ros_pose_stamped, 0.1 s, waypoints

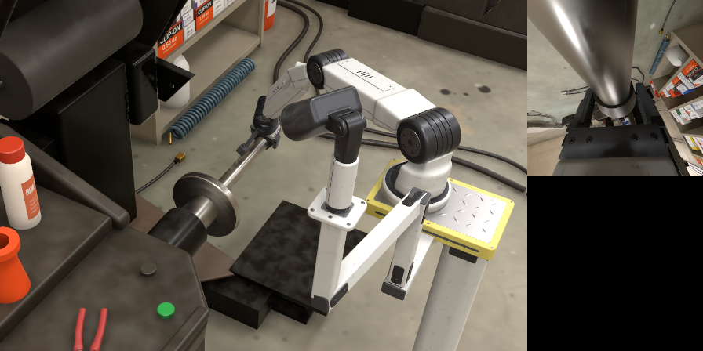R 620 -356 702, 20 -43 -88, 98 0 22, 58. Camera -111 1168 2028, 33 -68 -65, -88 -47 5
pose: {position: {x: 0.6199, y: -0.3556, z: 0.7020}, orientation: {x: 0.701, y: 0.669, z: -0.079, w: 0.232}}
gripper: {position: 0.0582}

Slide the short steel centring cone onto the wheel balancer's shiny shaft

pose: {position: {x: 0.6190, y: -0.3162, z: 0.7009}, orientation: {x: 0.701, y: 0.669, z: -0.078, w: 0.234}}
gripper: {position: 0.0482}
